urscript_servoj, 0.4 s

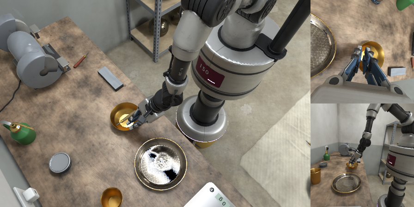R joints -4 56 117 -132 28 -43, 535 -49 100, 44 -31 -84, -10 -95 30, 10. Torso joints 205. Camera 751 290 974, -34 -35 -87, -76 65 3
servoj([-0.0785, 0.9808, 2.0341, -2.3044, 0.4801, -0.7562])
rq_move(233)
set_torso([0.205])

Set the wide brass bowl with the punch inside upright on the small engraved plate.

servoj([-0.0839, 0.9948, 2.0229, -2.3018, 0.4823, -0.7529])
rq_move(181)
